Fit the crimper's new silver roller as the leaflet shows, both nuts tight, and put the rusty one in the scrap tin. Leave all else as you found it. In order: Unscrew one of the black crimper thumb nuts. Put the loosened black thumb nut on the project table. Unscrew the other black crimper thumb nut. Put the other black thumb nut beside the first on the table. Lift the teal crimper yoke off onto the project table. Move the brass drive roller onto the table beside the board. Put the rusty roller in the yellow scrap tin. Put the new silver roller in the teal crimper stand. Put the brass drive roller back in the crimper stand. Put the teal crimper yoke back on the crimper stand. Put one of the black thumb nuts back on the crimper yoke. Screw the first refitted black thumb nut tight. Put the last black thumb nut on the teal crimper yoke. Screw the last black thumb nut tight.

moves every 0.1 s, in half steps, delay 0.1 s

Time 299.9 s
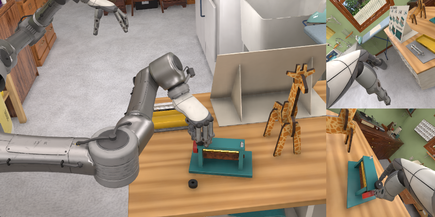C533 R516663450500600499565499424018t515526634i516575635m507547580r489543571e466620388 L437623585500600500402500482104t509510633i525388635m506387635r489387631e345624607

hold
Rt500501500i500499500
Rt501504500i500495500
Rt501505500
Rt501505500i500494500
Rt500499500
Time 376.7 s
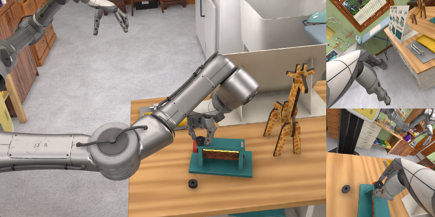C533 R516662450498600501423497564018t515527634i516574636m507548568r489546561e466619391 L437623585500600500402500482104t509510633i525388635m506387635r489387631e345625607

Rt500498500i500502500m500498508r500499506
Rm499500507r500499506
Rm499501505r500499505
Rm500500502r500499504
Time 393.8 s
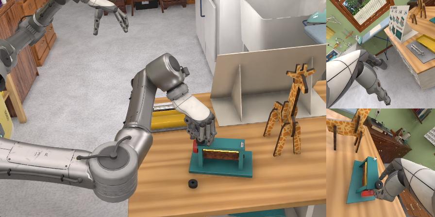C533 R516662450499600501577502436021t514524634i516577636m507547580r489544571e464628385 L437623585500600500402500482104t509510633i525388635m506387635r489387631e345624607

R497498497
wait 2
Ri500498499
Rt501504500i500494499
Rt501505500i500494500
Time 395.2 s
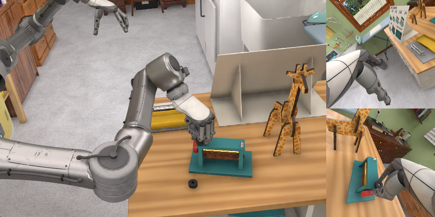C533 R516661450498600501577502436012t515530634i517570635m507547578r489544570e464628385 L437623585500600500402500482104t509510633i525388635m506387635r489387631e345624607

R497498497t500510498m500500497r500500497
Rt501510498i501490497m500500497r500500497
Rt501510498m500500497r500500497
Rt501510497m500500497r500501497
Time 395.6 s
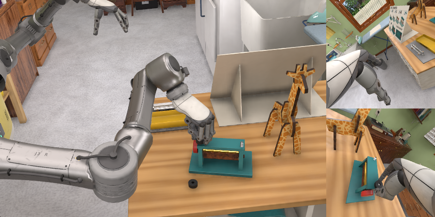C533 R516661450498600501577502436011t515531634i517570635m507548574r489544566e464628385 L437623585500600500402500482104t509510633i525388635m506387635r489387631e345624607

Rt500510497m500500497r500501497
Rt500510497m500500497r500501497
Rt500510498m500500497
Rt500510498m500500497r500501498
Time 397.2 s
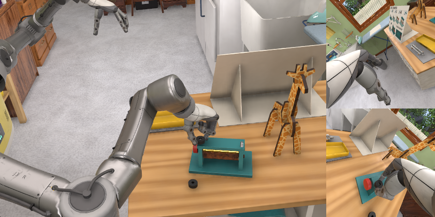C533 R516662450498600500578502562011t515531634i516570635m507548568r489547560e456625355 L437623585500600500402500482104t509510633i525388635m506387635r489387631e345625607

R499498499504434501500t500509498
R500496497504434501500t500508498
R500496497503432500500t500509498
R499498499503432500500t500509498
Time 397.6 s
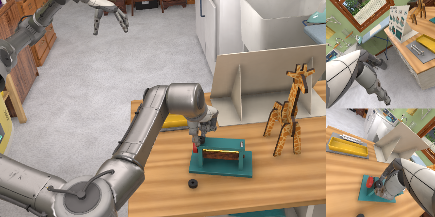C533 R516661450498600500540501592011t515532634i516570635m507548568r489547560e457623357 L437623585500600500402500482104t509510633i525388635m506387635r489387631e345625607

R499498499503432500500t500509498
R499496499503432500500t500509497
R499498499503432500500t500509497
R499498499501432501500t500509497
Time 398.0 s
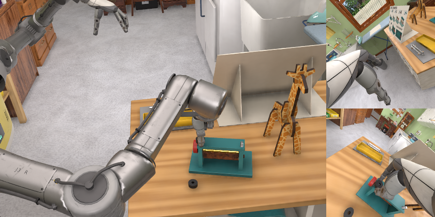C533 R516661450498600501492499600011t515531634i517570635m507548568r489547560e461623366 L437623585500600500402500482104t509510633i525388635m506387635r489387631e345625607

R499496499501432501500t500509498
R497498497500436500500t500509498
R497498497500438500500t500509498
R497498497500438500500t500509498
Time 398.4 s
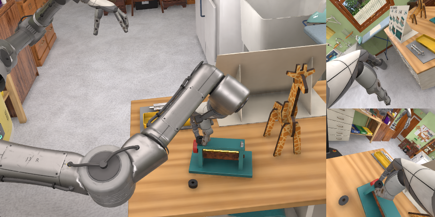C533 R516661450498600502447497584011t515531633i517570635m507548568r489547560e465621381 L437623585500600500402500482104t509510633i525388635m506387635r489387631e345625607

R499496499500446500500t500509498
R499498499497468500500t500509498
R497498497t500509498
Rt500509498
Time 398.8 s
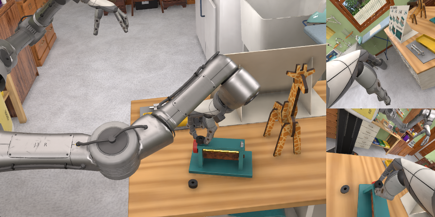C533 R516661451497600501423497564011t515531634i517570635m507548568r489547560e466618392 L437623586500600500402500482104t509510633i525388635m506387635r489387631e345624607

Rt500509498
R497498497500500500500t500509498
Rt500509498
R497496497t500509498
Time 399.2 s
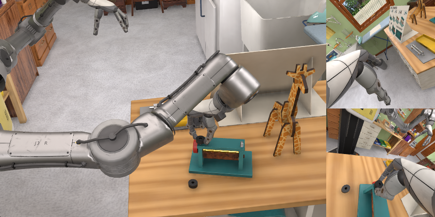C533 R516661451497600501423497564011t515531634i517570635m507548568r489547560e466618392 L437623585500600500402500482104t509510633i525388635m506387635r489387631e345624607

Rt500509497
R497496497t500509497
R497496497t500510498
Rt500509498
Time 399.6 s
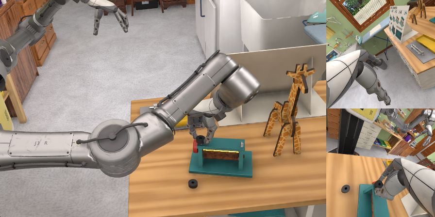C533 R516661451497600501423497564011t515531633i517570635m507548568r489547560e466618392 L437623585500600500402500482104t509510633i525388635m506387635r489387631e345625607

R497496497t500509498
R497496497t500509498
R497496497t500510498
R497496497t500510498
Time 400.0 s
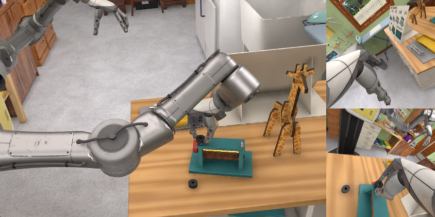C533 R516660451497600501423497564011t515531634i517570635m507548568r489547560e466618392 L437623585500600500402500482104t509510633i525388635m506387635r489387631e345625607

R496496499t500510497
R496496499t500509497
Rt500509497
Rt500509498
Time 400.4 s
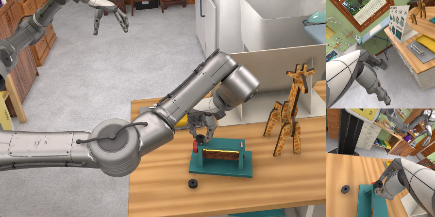C533 R516660451497600501423497564011t515531634i517570635m507548568r489547560e466618392 L437623585500600500402500482104t509510633i525388635m506387635r489387631e345625607

R497498497t500510498
Rt500510498
Rt500510498
Rt500510497
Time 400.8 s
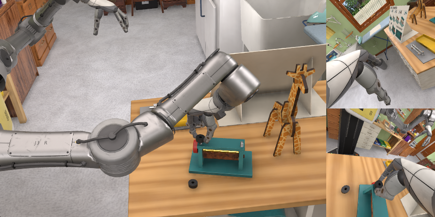C533 R516660451497600501423497564012t515531634i517570635m507548568r489547560e466618392 L437623585500600500402500482104t509510633i525388635m506387635r489387631e345625607

Rt500510497
R497494497t500510497
R496486499t500510498
R496478499t500510498
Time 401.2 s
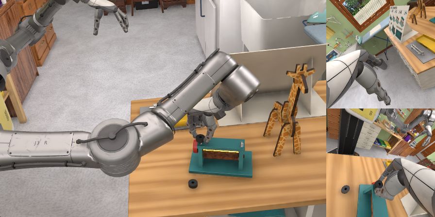C533 R516659451497600501423497564011t515531634i517570635m507548568r489547560e466617392 L437623585500600500402500482104t509510633i525388635m506387635r489387631e345625607

R496470496t500510498
R494466492500502500500t500510497
R489470489500512500500t500510497
R483480483500522500500t500510497
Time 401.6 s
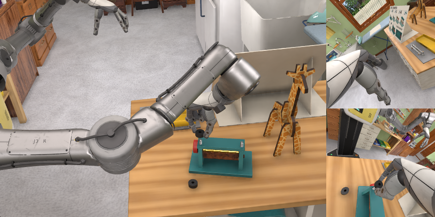C533 R516653450497600501424497565011t515531634i517570635m507548568r489547560e466615389 L437623585500600500402500482104t509510633i525388635m506387635r489387631e345625607

R476492476501528499500t500510498
R470498473501530499500t500510498
R467504473500532500500t500510498e483514421
R470504476500532500500t500510497e480510426
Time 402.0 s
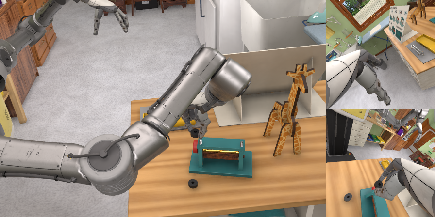C533 R511652446499600501439499579011t515531634i517570635m507548568r489547560e463619372 L437623585500600500402500482104t509510633i525388635m506387635r489387631e345625607

R473506476500532500500t500510497
R473506476500530500500t500510497
R472506475500530500500t499510498
R472506475503532500500t499510498
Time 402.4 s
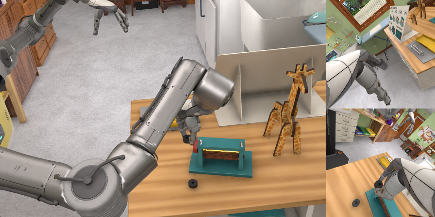C533 R505654441499600500458500591011t515531634i517570635m507548568r489547560e458621358 L437623585500600500402500482104t509510633i525388635m506387635r489387631e345625607

R470506473501532499500t499510498
R470508473500530500500t500510497
R473514476500530500500t500510497
R477524480500530500500t500510497
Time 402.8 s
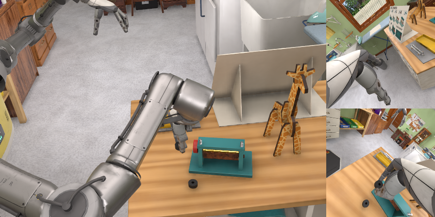C533 R500655436500600500481500598011t515531634i517570635m507548568r489547560e451622345 L437623585500600500402500482104t509510633i525388635m506387635r489387631e345625607

R483534486500530500500t499510498
R487546490501530499500t499510498
R490556493501528499500t499510498
R492562494503528500500t499510497
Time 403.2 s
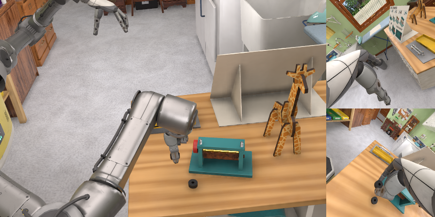C533 R497664434500600500503500600012t515531634i517570635m507548568r489547560e446626338 L437623585500600500402500482104t509510633i525388635m506387635r489387631e345625607

R490564493500528500500t499510497
R492560492500528500500t499510497
R492552492501524499500t499510497
R493544493501520499500t499510498
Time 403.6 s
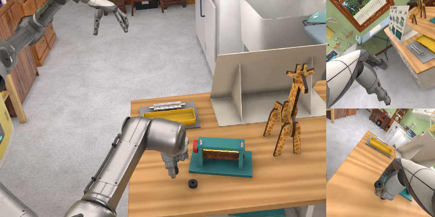C533 R495677432499600500523500597011t515531634i517570635m507548568r489547560e442633335 L437623585500600500402500482104t509510633i525388635m506387635r489387631e345625607

R494534494500516500500t499510498
R494524497500510500500t499510498
R496510499t499510497
R496502499501502499500t499510497
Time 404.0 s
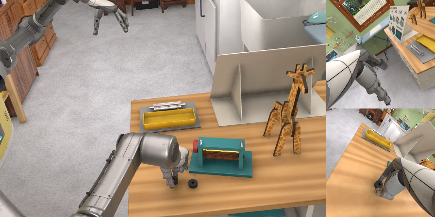C533 R494684432500600500533500594012t515531634i517570635m507548568r489547560e440636334 L437623585500600500402500482104t509510633i525388635m506387635r489387631e345625607

R499498499t499510497
Rt499510498
Rt499510498
Rt499510498
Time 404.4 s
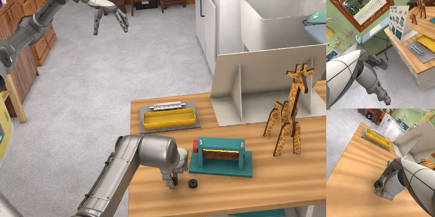C533 R494684432500600501533499594012t515531634i517570635m507548568r489547560e440636333 L437623585500600500402500482104t509510633i525388635m506387635r489387631e345625607

R499500499t499510497
R497504497t499510497
R497506497t499510497
R499506499t499510497
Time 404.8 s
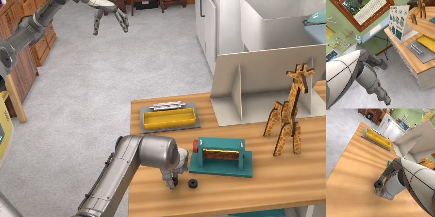C533 R494685432500600501533499594011t515531634i517570635m507548568r489547560e439637333 L437623585500600500402500482104t509510633i525388635m506387635r489387631e345625607

R500504497t499510498
R500502497t499510498
R497502497t499510498
Rt499510497
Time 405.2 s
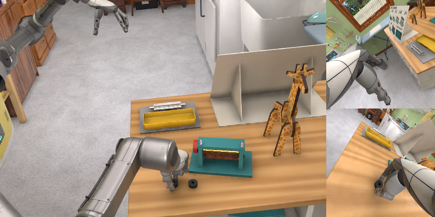C533 R494686432500600501533499594012t515531634i517570635m507548568r489547560e439637333 L437623585500600500402500482104t509510633i525388635m506387635r489387631e345625607

R499502499t499510497
R499502499t499510497
R497502500t499510498
R499498499t499510498
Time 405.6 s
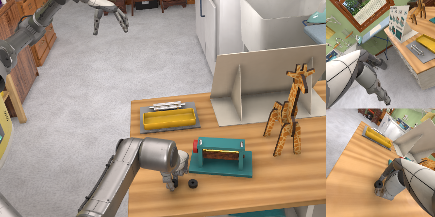C533 R494686432500600501533499594011t515531634i517570635m507548568r489547560e439638333 L437623585500600500402500482104t509510633i525388635m506387635r489387631e345625607

Rt499510498
Rt499510497
Rt499510497
Rt499510497
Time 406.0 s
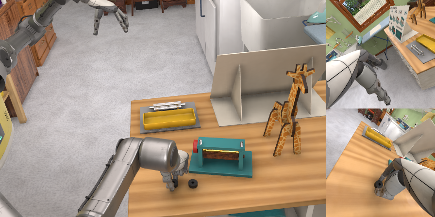C533 R494686432500600501533499594011t515531634i517570635m507548568r489547560e439637333 L437623585500600500402500482104t509510633i525388635m506387635r489387631e345625607

Rt499510498
Rt500506499i501495499
Rt500501500i500499500
Rt500499500i500501500
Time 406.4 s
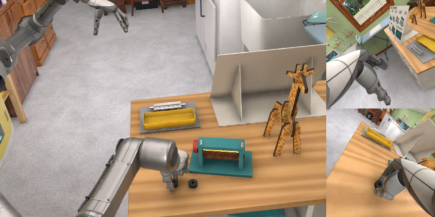C533 R494686432500600501533499594012t515530634i517570635m507548568r489547560e439637333 L437623585500600500402500482104t509510633i525388635m506387635r489387631e345625607

hold
Rt500499500i500501500
Rt500499500i500501500
Rt499495500i500505500
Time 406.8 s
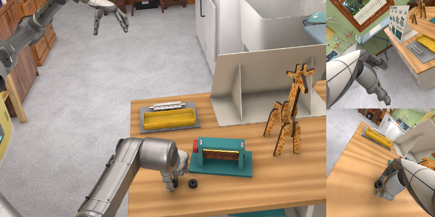C533 R494686432500600501533499594015t515529634i517572635m507548568r489547560e439637333 L437623585500600500402500482104t509510633i525388635m506387635r489387631e345625607

Rt499492500i500508500m500499505r500498505
Rm500498508r500497507
Ri500504500m499498508r500497507
Ri500502500m499500506r500499506
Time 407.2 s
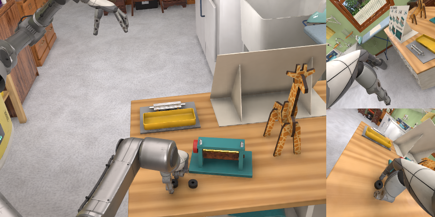C533 R494686432500600501533499594025t514521634i517580635m507546575r489544567e439637333 L437623585500600500402500482104t509510633i525388635m506387635r489387631e345625607

Rm500501504
Rm500501503
Rr500500501
hold
hold
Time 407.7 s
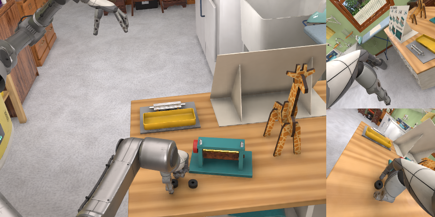C533 R494686432500600501533499594026t514521634i517581635m507547580r489544571e439637333 L437623585500600500402500482104t509510633i525388635m506387635r489387631e345625607

R497488497
R497476497
R497464497499500499500
R496454499
R496442499
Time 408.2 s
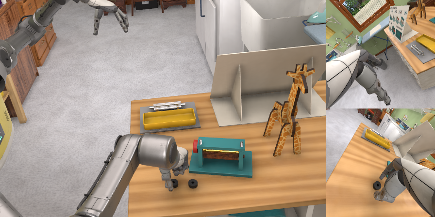C533 R494680431501600500533500594027t514521634i517581635m507547580r489544571e440634333 L437623585500600500402500482104t509510633i525388635m506387635r489387631e345625607

R500434500
R504434504
R507438513499500501500
R514446523499496501500
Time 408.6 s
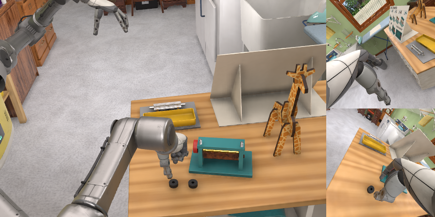C533 R495667432501600500533500594027t514521634i517581635m507547580r489544571e443627334 L437623585500600500402500482104t509510633i525388635m506387635r489387631e345625607

R520452531500492500500
R527460538500490500500
R530466547500490500500
R533470552500490500500
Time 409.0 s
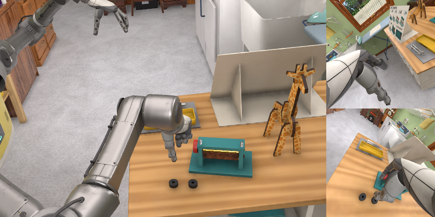C533 R500658439500600499528501596027t514521634i517581635m507547580r489544571e450624343 L437623585500600500402500482104t509510633i525388635m506387635r489387631e345625607

R534474551500490500500
R537478545501490499500
R541484535501492499500
R548488523501494499500
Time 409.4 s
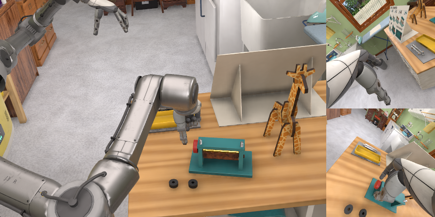C533 R508653450500600499521501598027t514521634i517581635m507547580r489544571e457622356 L437623585500600500402500482104t509510633i525388635m506387635r489387631e345625607

R557492511
R561498499
R561504490
R555506484
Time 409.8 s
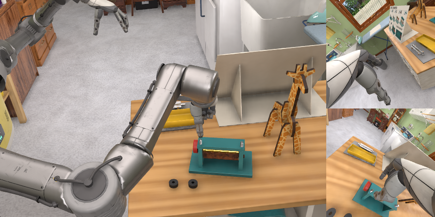C533 R520653452499600500519500598027t514521634i517581635m507547580r489544571e461621365 L437623585500600500402500482104t509510633i525388635m506387635r489387631e345625607

R548506486
R537504489
R524500493
R511498497
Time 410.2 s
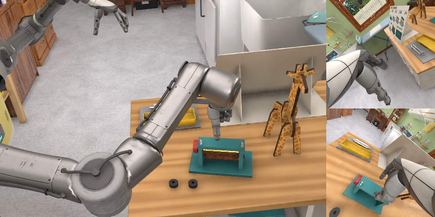C533 R530654450499600500519500598027t514521634i517581635m507547580r489544571e462621370 L437623585500600500402500482104t509510633i525388635m506387635r489387631e345625607

hold
hold
hold
Rt500499500i500502501m500500501
Rt499492501i501510502m499501512
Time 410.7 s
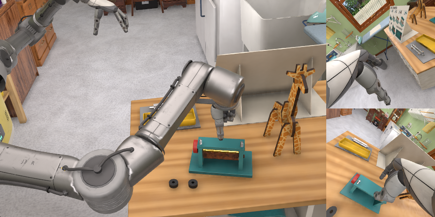C533 R531654450500600500519500598027t514521634i517581635m507547580r489544571e462621370 L437623585500600500402500482104t509510633i525388635m506387635r489387631e345625607

Rt497482502i504519502m498512535
Rt496474500i504521500m499543550
Rt497478498i507520498m500557541
Rt498487497i506513497m502547518
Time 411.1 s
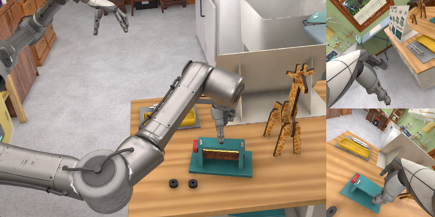C533 R531654450500600500519500598073t510498635i520603637m505573627r489544571e462621370 L437623585500600500402500482104t509510633i525388635m506387635r489387631e345625607

Rm502528502
hold
hold
hold
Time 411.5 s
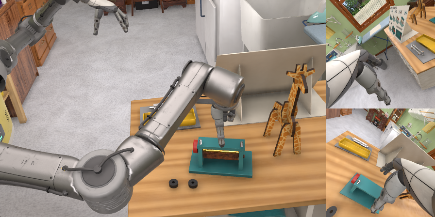C533 R531654450500600500519500598103t509490633i526613634m507612635r489544571e462621370 L437623585500600500402500482104t509510633i525388635m506387635r489387631e345625607

R499504496t501506501i500493501m500496500
R499508496t501509501i500490501m500492500
R497516497t502511500i500488500m500489500e503504506
R497522497t502511500i500490500m500489500e501508504
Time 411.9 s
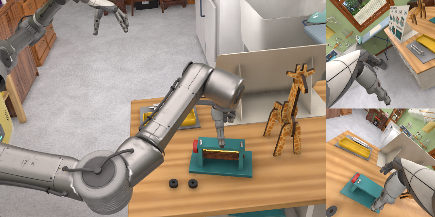C533 R531655450500600500519500598092t510497634i526604635m507607635r489544571e462621370 L437623585500600500402500482104t509510633i525388635m506387635r489387631e345625607

R499528499t502510500i500490500m500489500e500510503
R499532499t501505500i500495500m500495500e501518507
R501530499t501505500i500496500m500495500e501520510
R500526500t500502500m500499500e500518508
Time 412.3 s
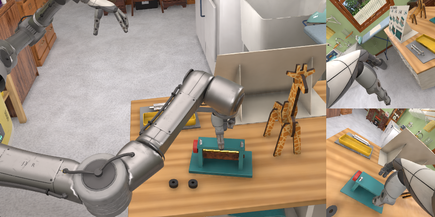C533 R531662450500600500519500598070t512508634i526593635m507596635r489544571e462624370 L437623585500600500402500482104t509510633i525388635m506387635r489387631e345625607

R499518499t500507500i500496500m500496500r500500498e501510507
R497512500t500501500i500499500m500498500r500500501
Rt500503500i500498500m500498500r500500501
Rt500498500i500501500
